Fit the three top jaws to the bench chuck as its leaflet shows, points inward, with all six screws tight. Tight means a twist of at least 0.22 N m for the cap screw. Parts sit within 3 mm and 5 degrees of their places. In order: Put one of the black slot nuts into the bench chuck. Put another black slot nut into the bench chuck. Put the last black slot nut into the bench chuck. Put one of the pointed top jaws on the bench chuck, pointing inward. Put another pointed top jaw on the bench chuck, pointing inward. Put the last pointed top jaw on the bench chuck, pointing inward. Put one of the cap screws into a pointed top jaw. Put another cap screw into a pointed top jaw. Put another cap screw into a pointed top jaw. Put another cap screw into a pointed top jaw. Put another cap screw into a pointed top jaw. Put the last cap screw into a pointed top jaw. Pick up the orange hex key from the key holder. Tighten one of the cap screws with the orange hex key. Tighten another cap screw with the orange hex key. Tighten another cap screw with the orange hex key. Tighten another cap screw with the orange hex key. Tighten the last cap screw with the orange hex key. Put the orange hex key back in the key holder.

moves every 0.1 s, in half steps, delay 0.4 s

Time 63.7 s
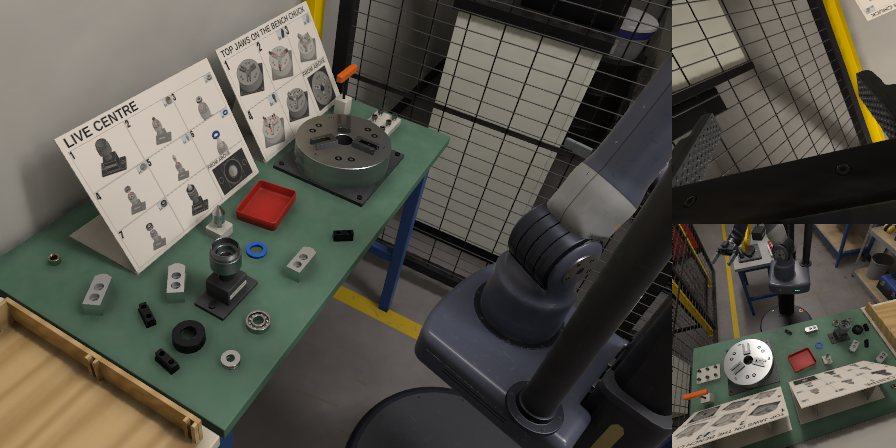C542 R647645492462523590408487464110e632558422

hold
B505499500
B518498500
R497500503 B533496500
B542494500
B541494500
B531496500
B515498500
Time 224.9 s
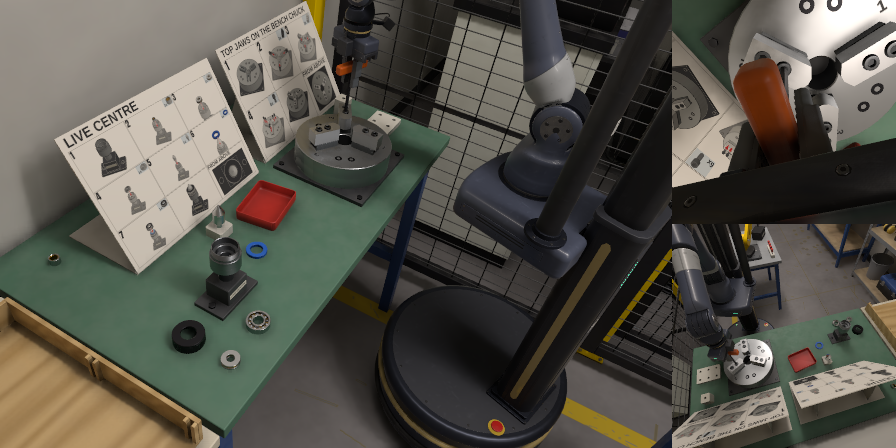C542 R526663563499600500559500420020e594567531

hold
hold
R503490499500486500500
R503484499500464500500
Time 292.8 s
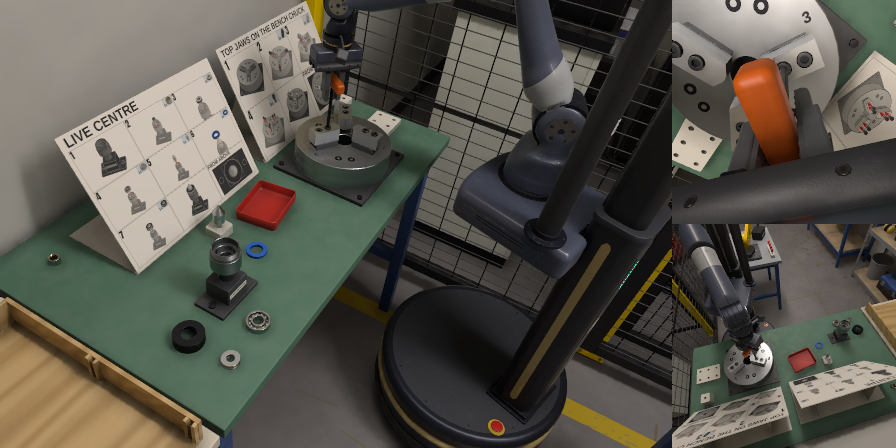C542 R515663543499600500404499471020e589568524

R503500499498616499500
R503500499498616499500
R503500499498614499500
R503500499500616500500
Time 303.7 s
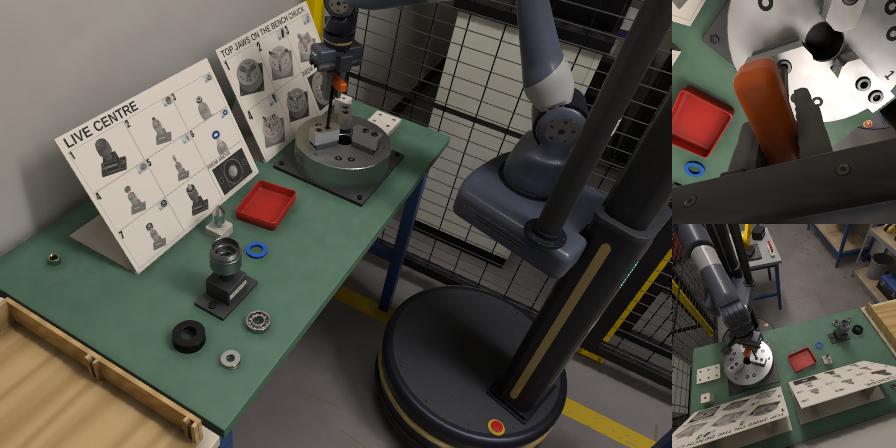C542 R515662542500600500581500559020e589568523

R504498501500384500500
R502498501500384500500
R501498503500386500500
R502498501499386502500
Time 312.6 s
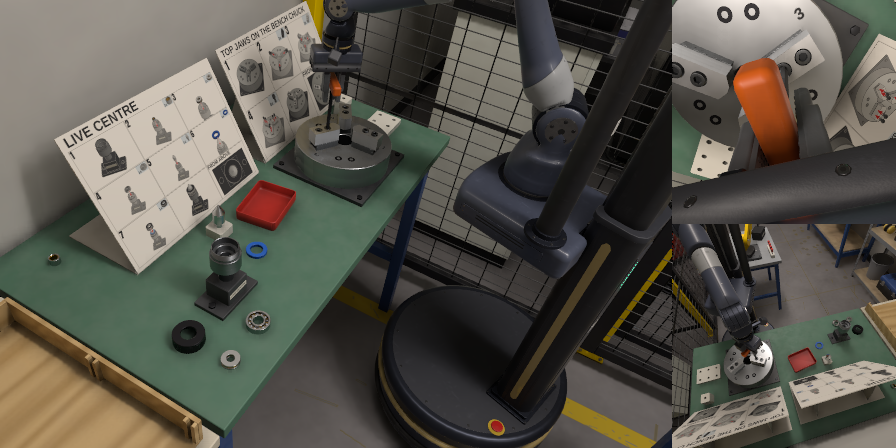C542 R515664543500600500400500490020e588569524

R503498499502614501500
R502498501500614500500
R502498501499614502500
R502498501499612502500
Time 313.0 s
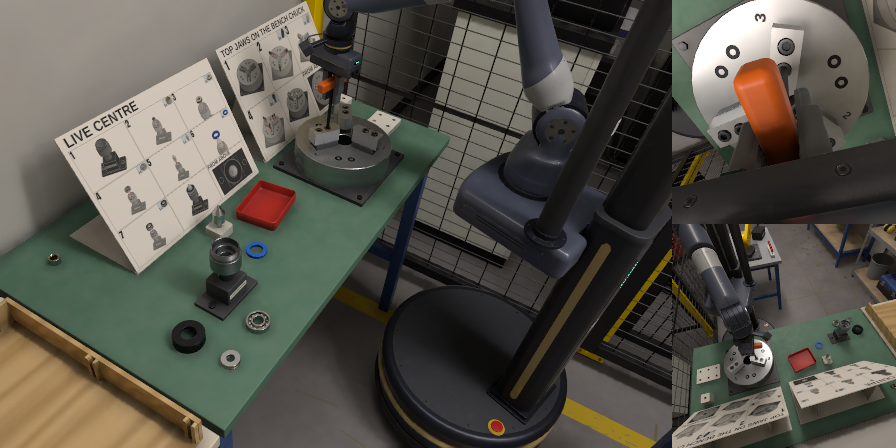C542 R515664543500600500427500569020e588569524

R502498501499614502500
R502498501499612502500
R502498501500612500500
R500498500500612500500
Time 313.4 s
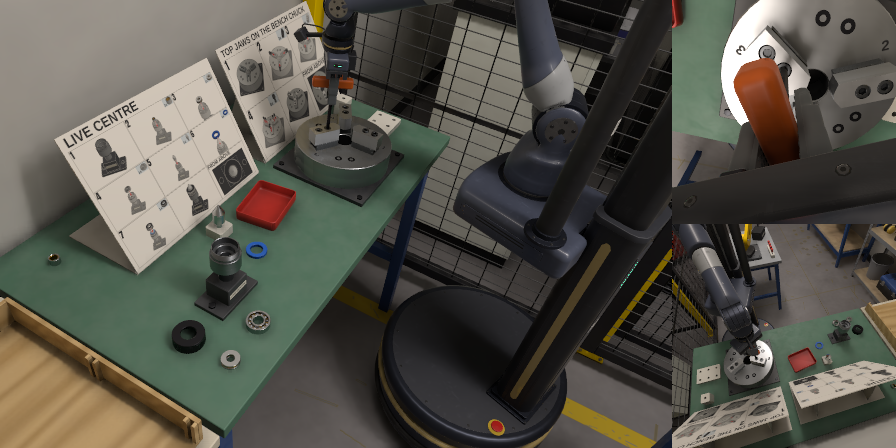C542 R515664542500600500505500600020e588569524

R502498501500614500500
R502498501501610503500
R502498501501612503500
R500498500500614500500
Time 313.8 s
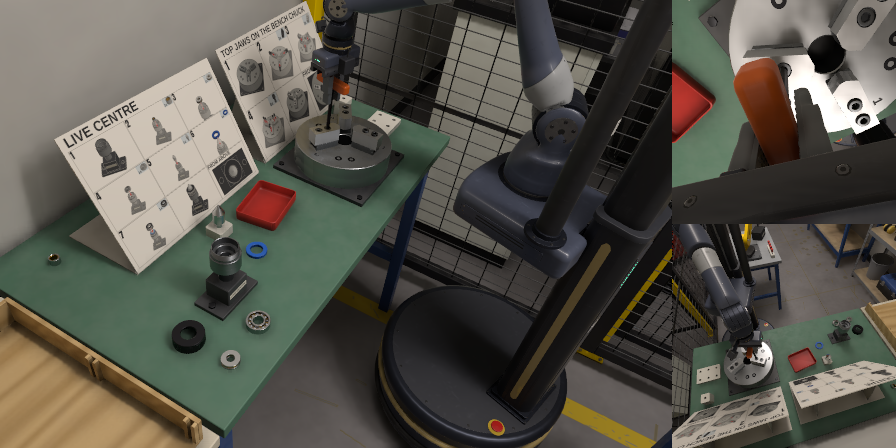C542 R515664542500600500580500561020e588569524

R500498500500610500500
R502498501499612502500
R502498501499608502500
R502498501499594502500
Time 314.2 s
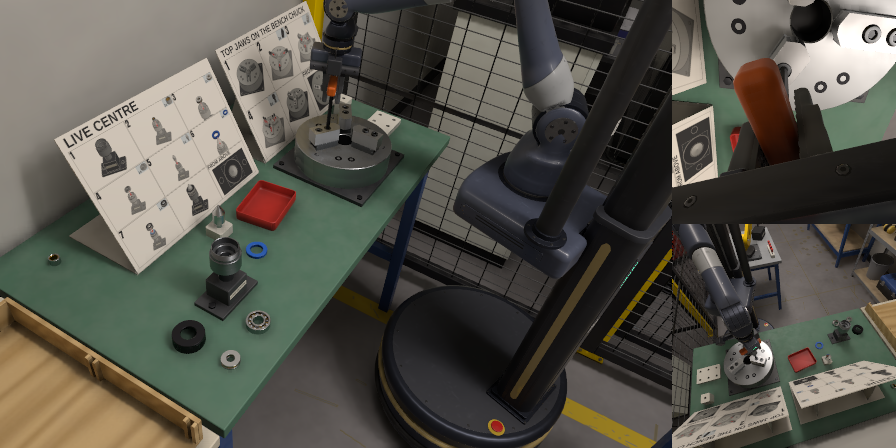C542 R515664542500600500598500479020e588569524

R502498501499570502500
R502498501500542500500
hold
R502498501500506500500
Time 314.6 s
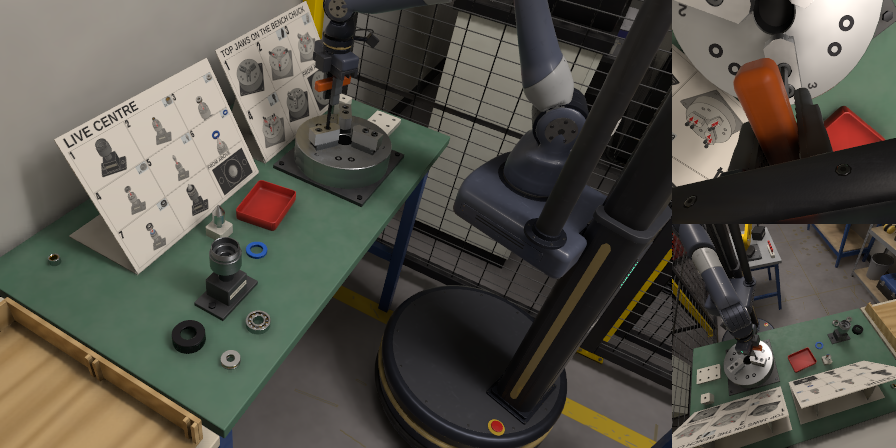C542 R514664542499600500552500415020e588569524

hold
hold
R502484501499488502500
R502474501499468502500
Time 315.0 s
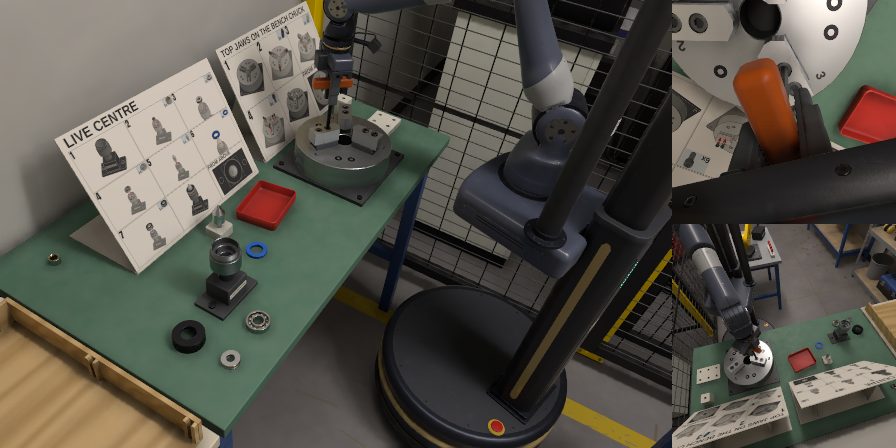C542 R514664542499600500530500405020e588569524

R504472499500432500500
R511486499500400500500
R515494501500386500500
R518498502500384500500
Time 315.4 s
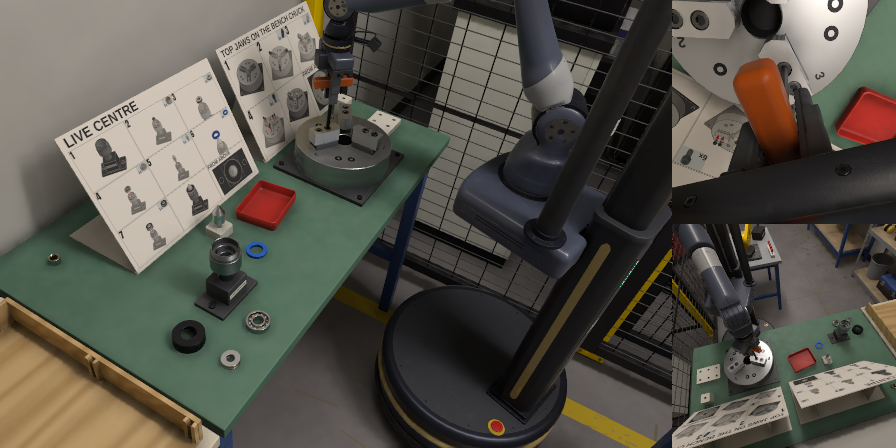C542 R514662542499600500536500407020e588569524

R523498501500384500500
R527498500500386500500
R530498499500384500500
R532498500500386500500
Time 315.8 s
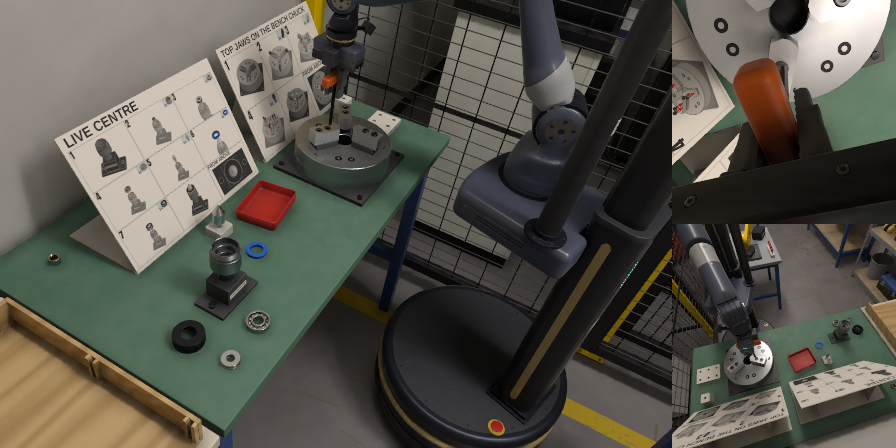C542 R516660542499600500590500457020e591567523

R534498500500384500500
R535498503500384500500
R535498503500386500500
R534498500500386500500
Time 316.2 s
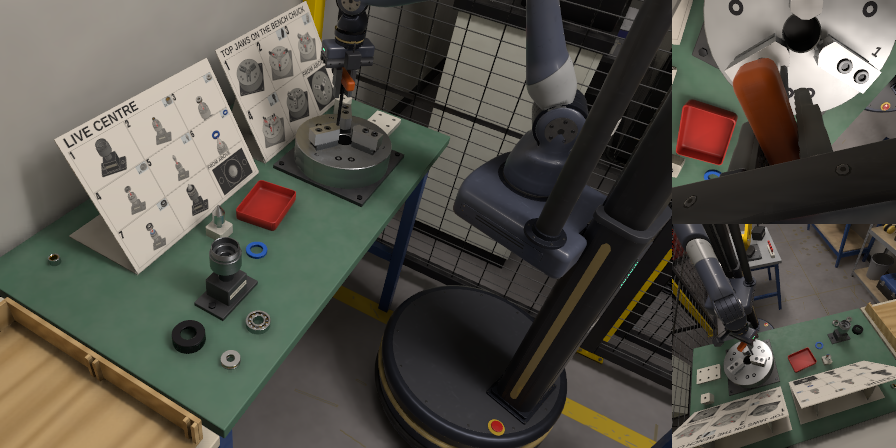C542 R522660542500600500591500541020e594565523

R534498500500384500500
R531498502500386500500
R528498503500384500500
R525498502500384500500
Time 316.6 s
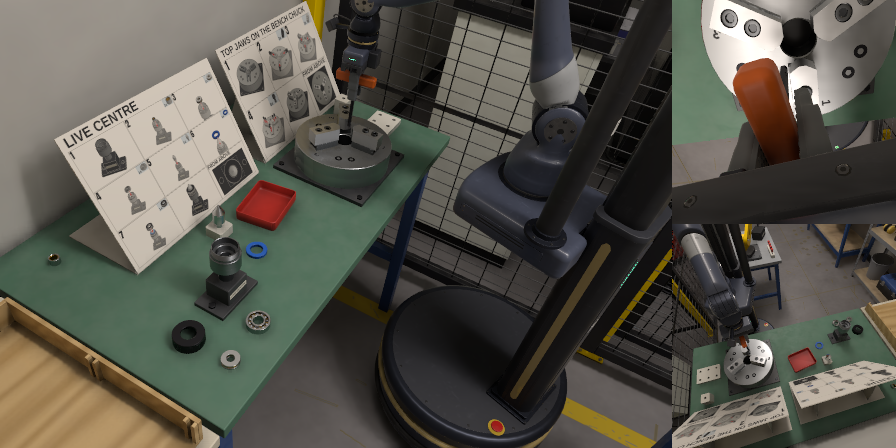C542 R529660543500600500526500597020e599562522

R523498501500386500500
R519498500502386501500
R513498500500384500500
R508498501500382500500
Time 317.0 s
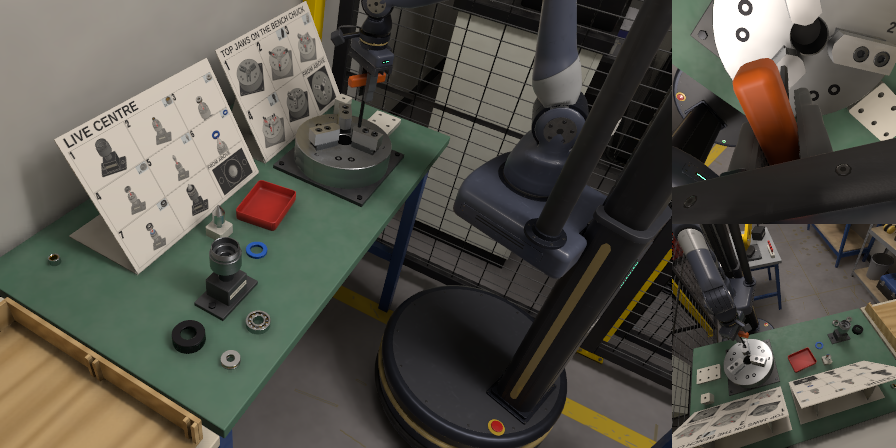C542 R535660543500600500442500581020e604560521

R504502501500384500500
R502502501499394502500
R502502501499434502500
R502500501500476500500
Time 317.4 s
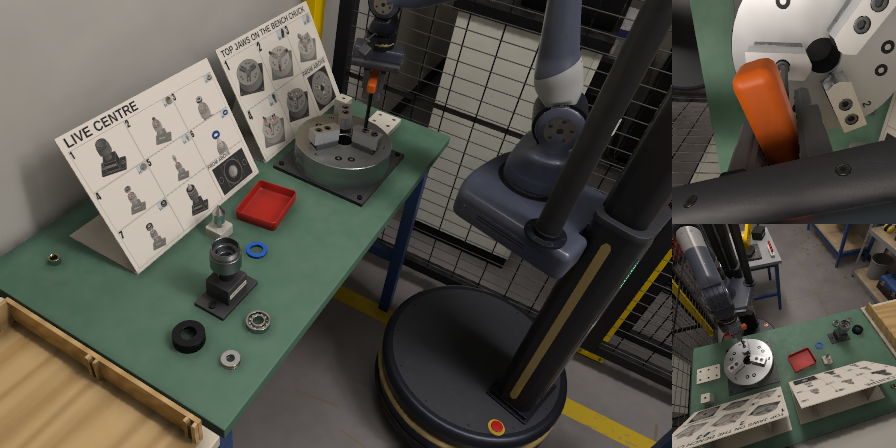C542 R538660543500600500400500507020e607559521

R502498501
R502498501500500500500
hold
R502500501500502500500
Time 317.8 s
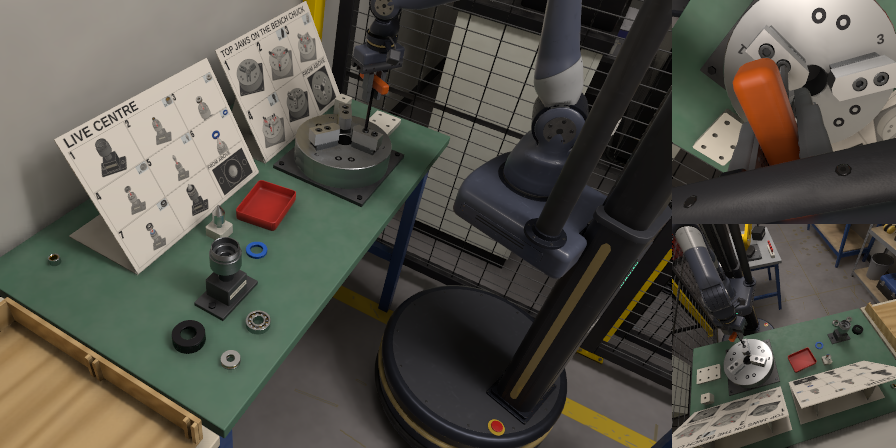C542 R538661543499600500415499447020e607559521

R502502501500506500500
R502506501500508500500
R504510501500518500500
R504508501500556500500
R502502501500594500500
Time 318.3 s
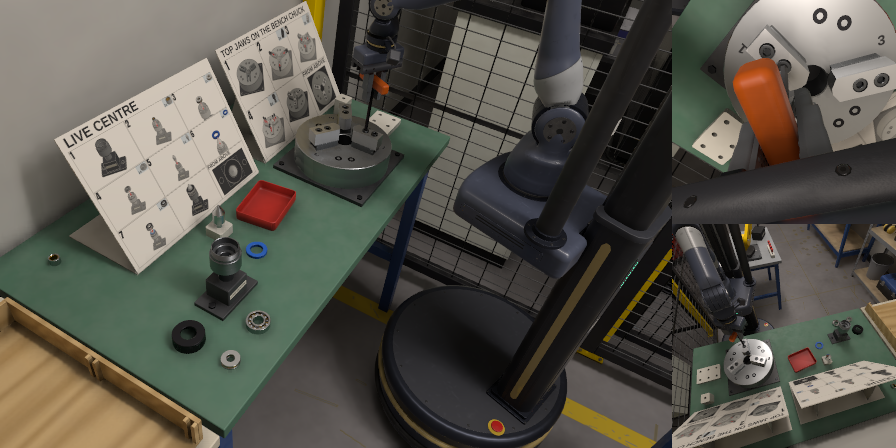C542 R538661543499600500415500448020e607559521

R503498499500610500500
R503500499500616500500
R503500499500616500500
R502500501500616500500
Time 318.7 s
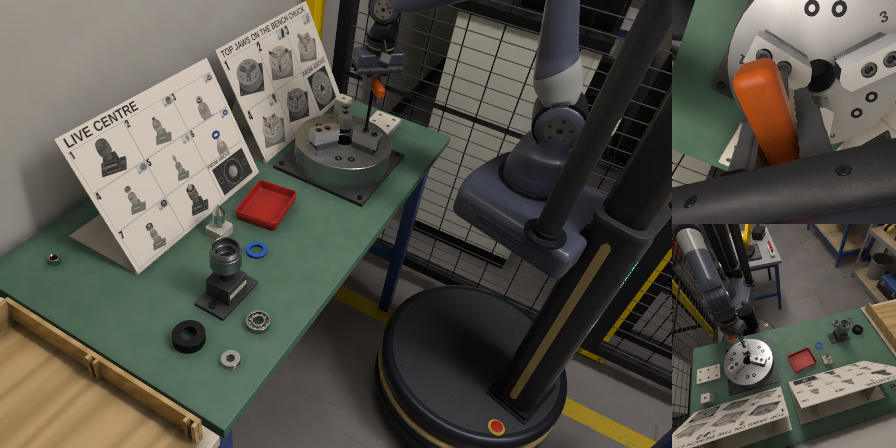C542 R538663543499600500403500477020e606559521

R502500501500616500500
R502498501499614502500
R503498499499616502500
R503498499500616500500
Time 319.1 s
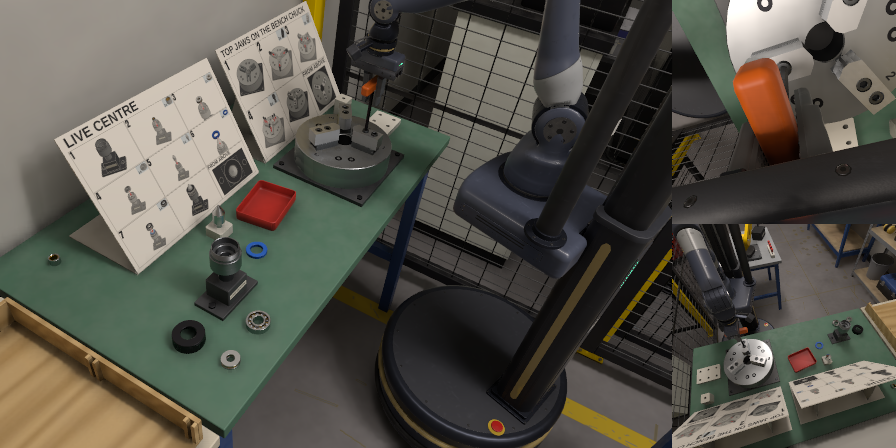C542 R539663543500600501420499560020e606559521

R501498498500616500500
R500500500500616500500
R502500501497616501500
R502498501499614502500
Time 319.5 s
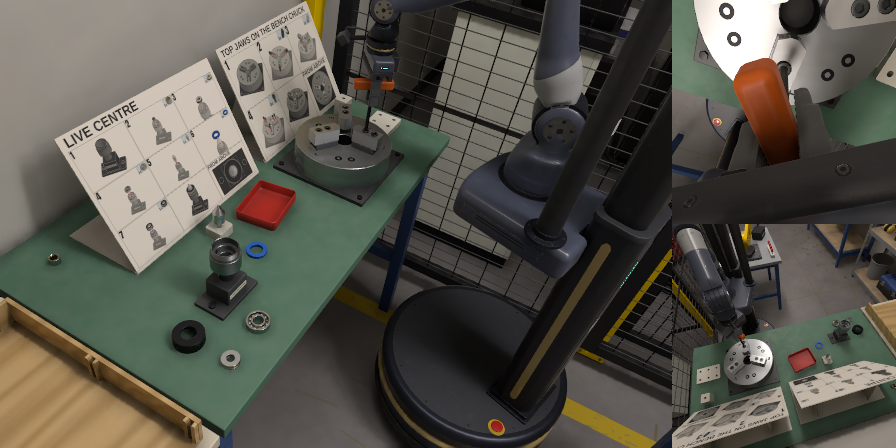C542 R539663543500600500497499600020e606559521

R501498498500616500500
R500498500500616500500
R502498501500616500500
R502498501499616502500
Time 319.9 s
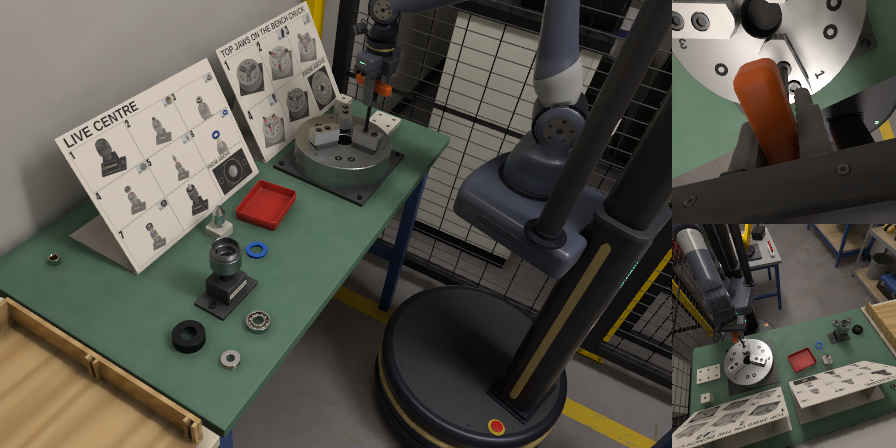C542 R539663543500600500575500566020e606559521

R500498500499618502500
R500498500500616500500
R502500501500614500500
R502500501500616500500
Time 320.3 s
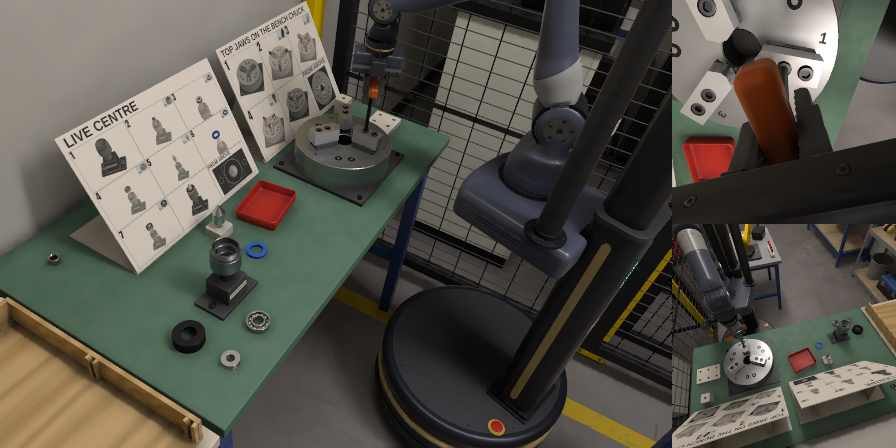C542 R538663543500600500599500485020e606559521

R501498503500614500500
R501498503500606500500
R502498501499566502500
R502498501499522502500
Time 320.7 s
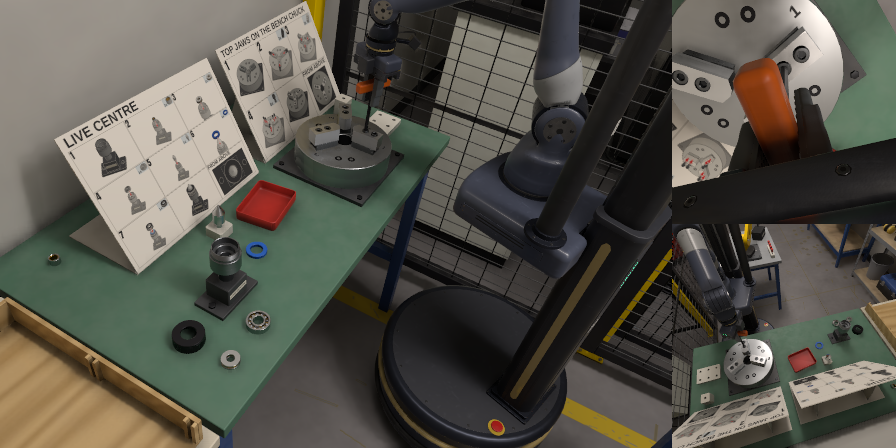C542 R538663543499600500549501413020e606559521

hold
R500498500500500500500
hold
R502498501500498500500
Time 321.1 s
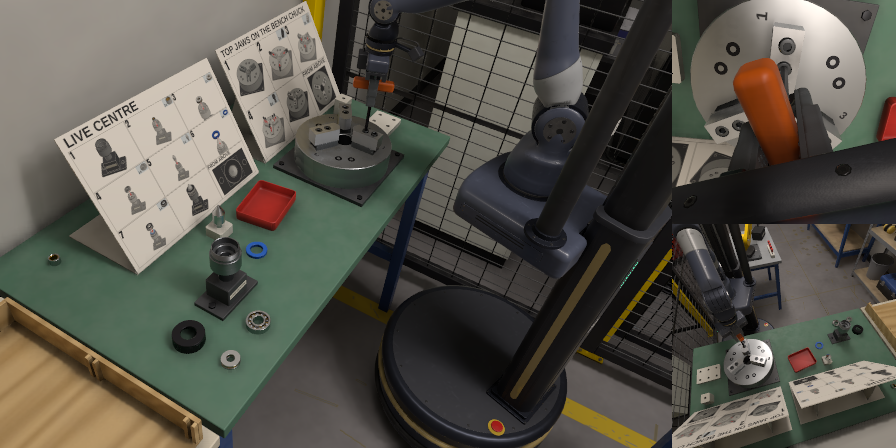C542 R538663543499600500490500400020e606559521

R502492501499486502500
R502484501499466502500
R503486499500432500500
R503496499500402500500
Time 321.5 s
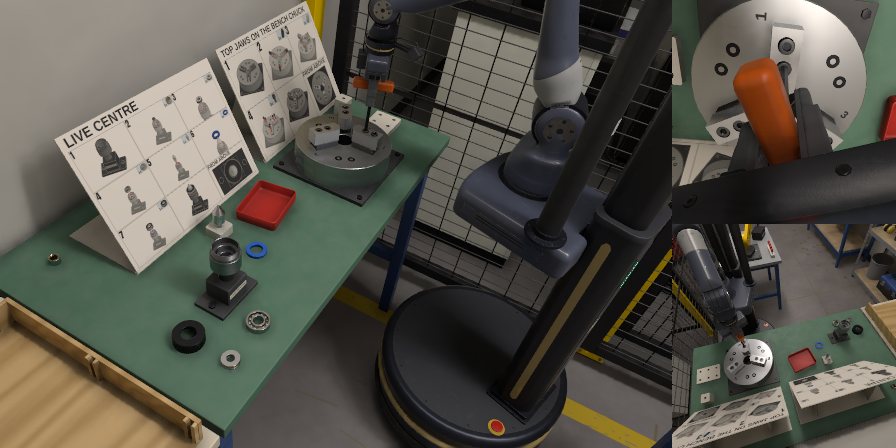C542 R538663543499600500490500401020e606559521

R503500499500390500500
R504498499500384500500
R504498499500386500500
R504498501500386500500
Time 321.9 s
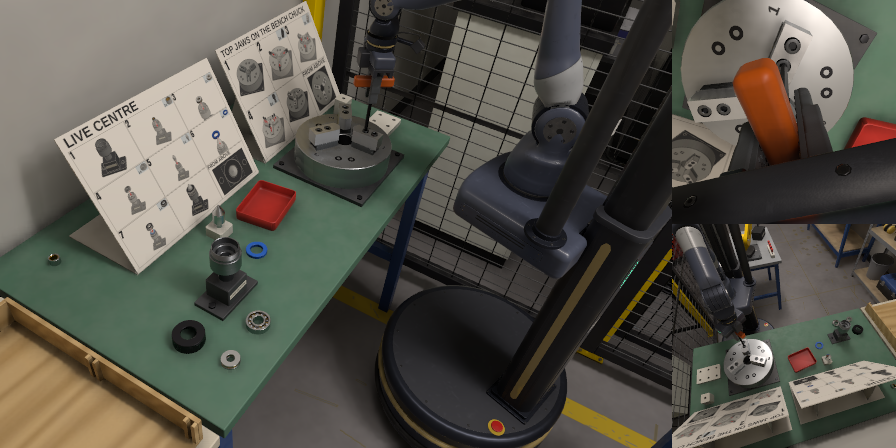C542 R538661543499600500528500404020e607559521

R502498501500386500500
R502498501500384500500
R504500501500384500500
R504500501500388500500
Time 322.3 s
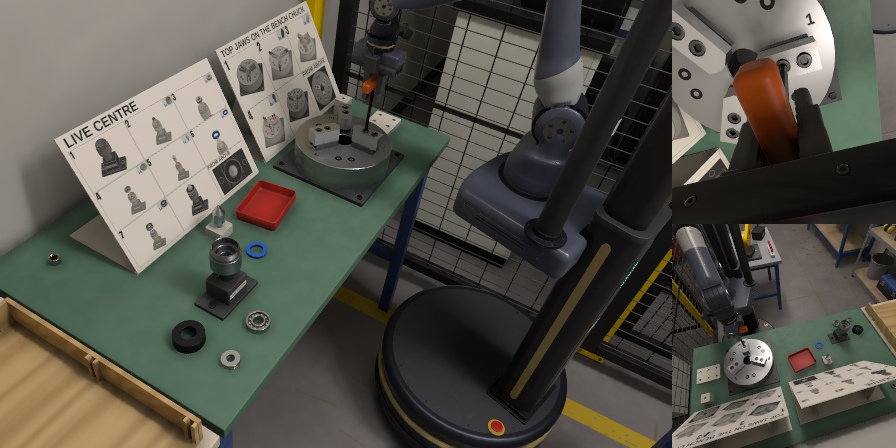C542 R538661542500600500591500459020e607559521

R502498501500386500500
R502498501500386500500
R502498501500386500500
R504498501500388500500
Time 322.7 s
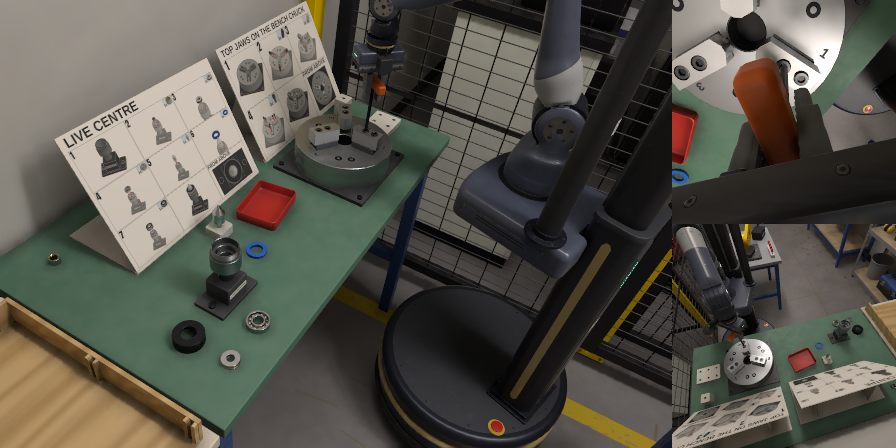C542 R539661543500600500590500545020e607559521

R504498501500386500500
R501498503500384500500
R501498503500386500500
R502498501500386500500
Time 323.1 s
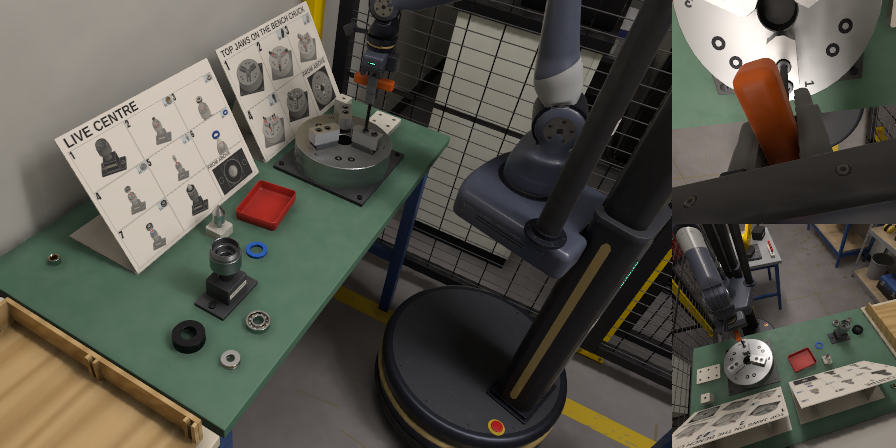C542 R539661543500600500524500597020e607559521

R502498501500384500500
R500498500500386500500
R500498500499384502500
R502500501499384502500
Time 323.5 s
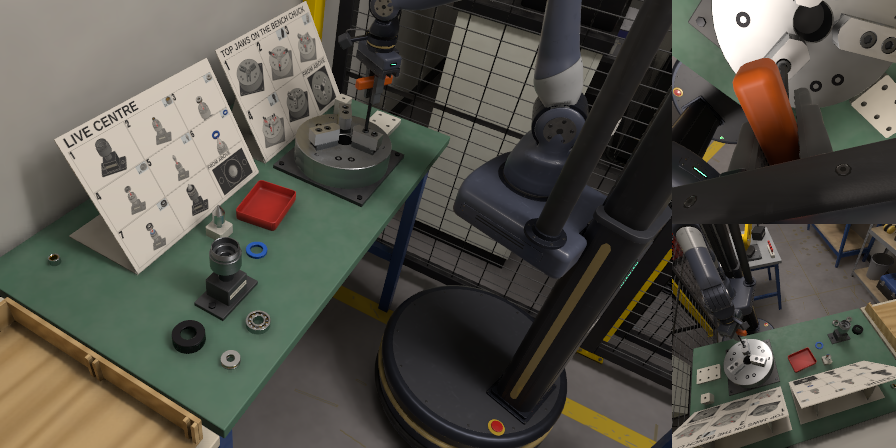C542 R539661543500600501441499581020e607559521

R502498501500386500500
R502498501500394500500
R502498501500434500500
hold
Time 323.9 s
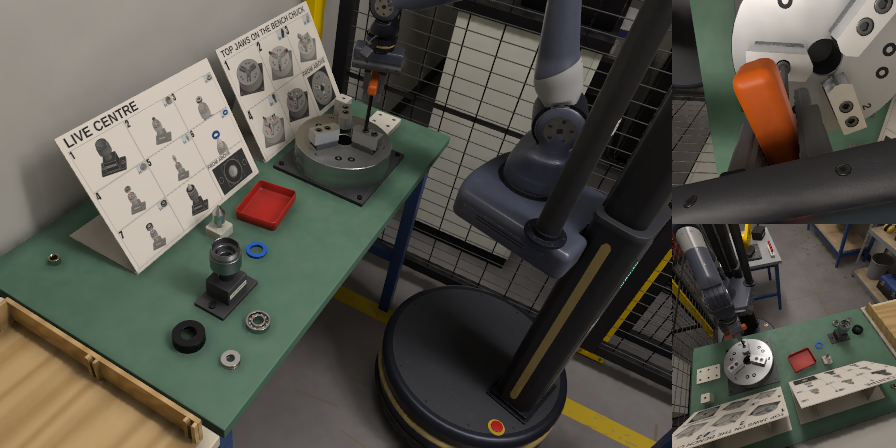C542 R538661543499600501400499506020e607559521

hold
hold
R502500501500502500500
R502504501500504500500
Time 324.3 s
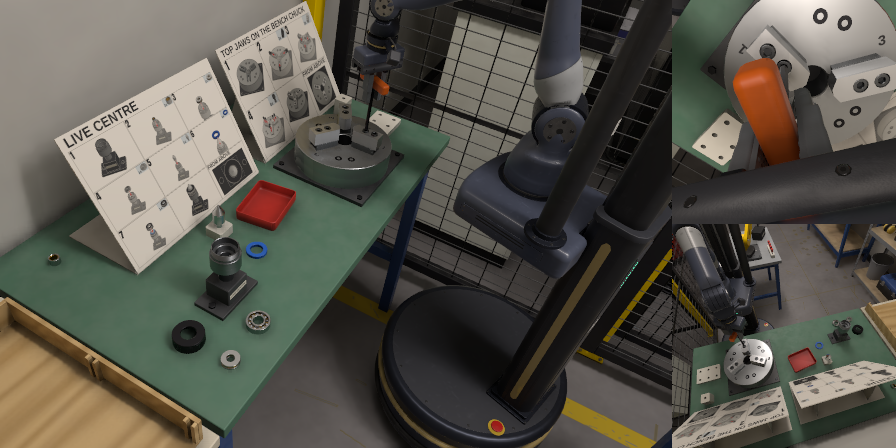C542 R538661543499600500415500447020e607559521

R502508501500508500500
R502510501500518500500
R502506501500556500500
R502500501500594500500
R502500501500612500500
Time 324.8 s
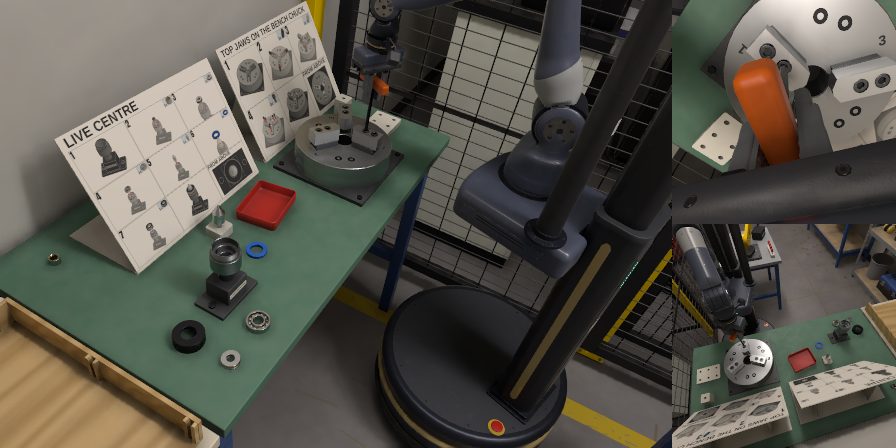C542 R538662543499600500415500448020e607559521

R502500501500616500500
R502500501500616500500
R502500501500616500500
R503500499500614500500
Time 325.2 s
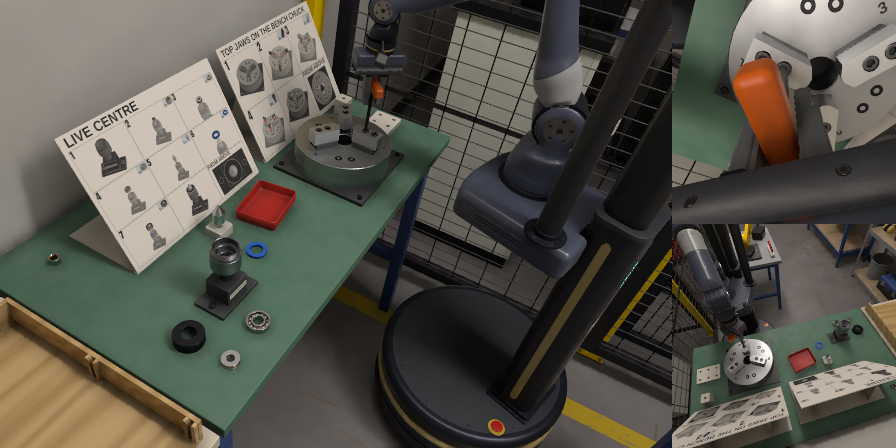C542 R538663543500600501401500486020e606559521

R503500499499616502500
R503500499499616502500
R502500501500616500500
R500498500500616500500
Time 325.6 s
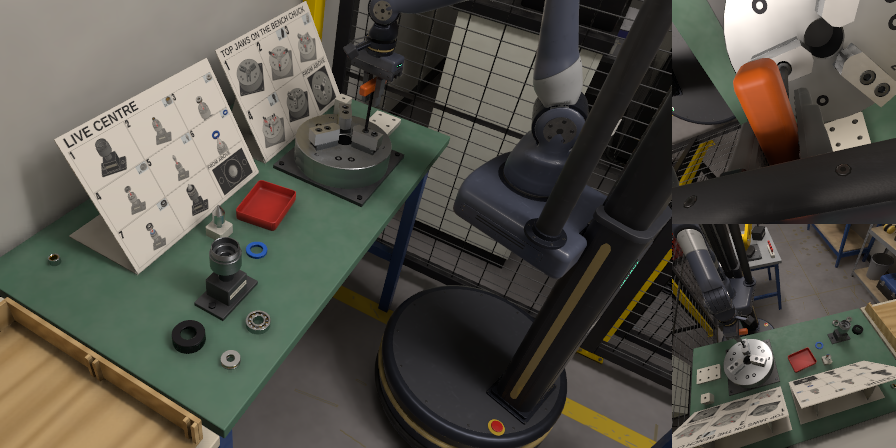C542 R539663543500600500427500568020e606559521

R500498500500614500500
R501498498499614502500
R503498499499616502500
R500500500499614502500
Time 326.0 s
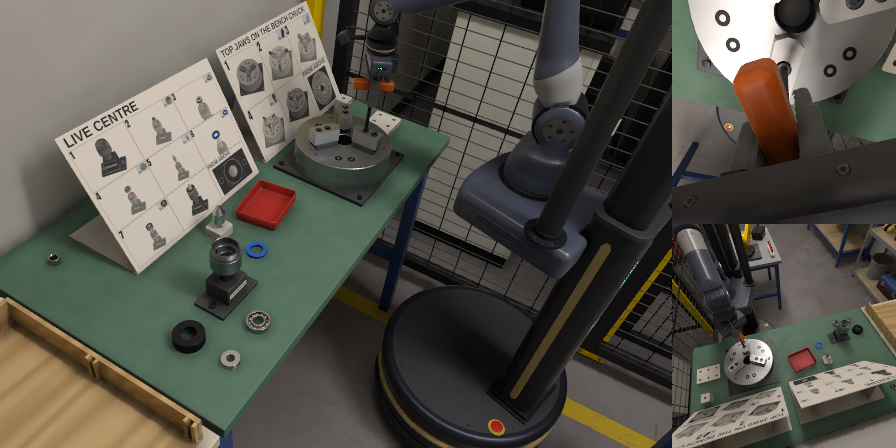C542 R539663543500600500507500600020e606559521

R500500500500614500500
R500500500500616500500
R500498500499616502500
R500498500499616502500
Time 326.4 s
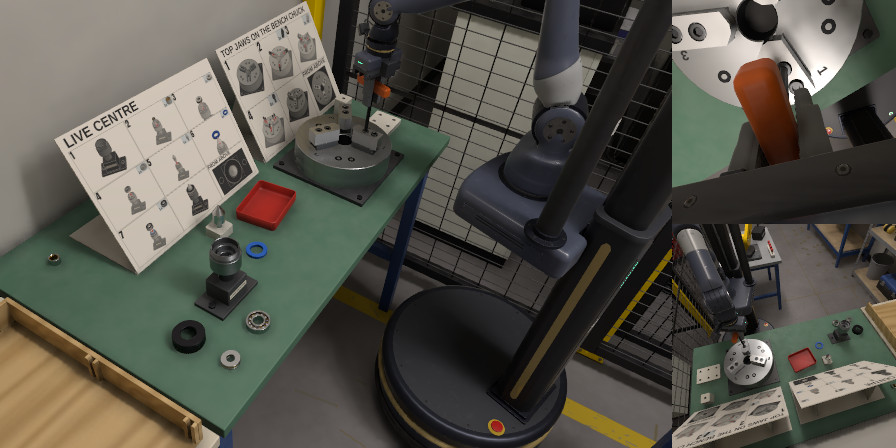C542 R539663543500600500582500558020e606559521

R501498503499616502500
R501500503499616502500
R502500501499614502500
R500498500500616500500
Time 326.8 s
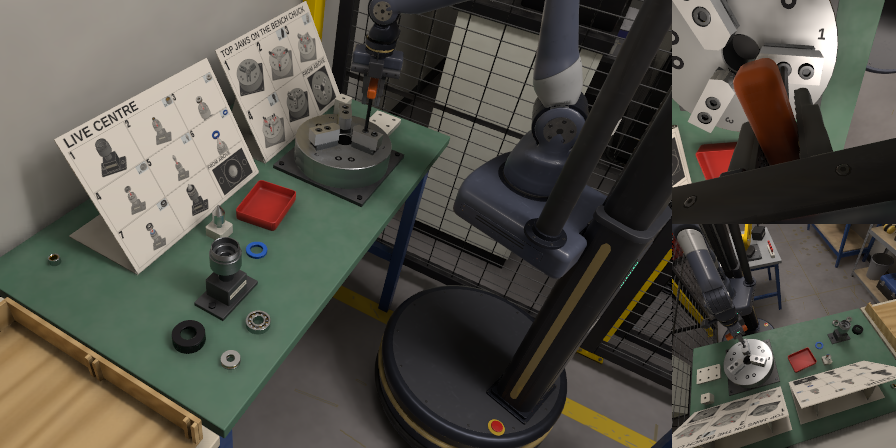C542 R538663543500600500597500474020e606559521

R500498500500610500500
R502498501500568500500
R502498501499524502500
hold
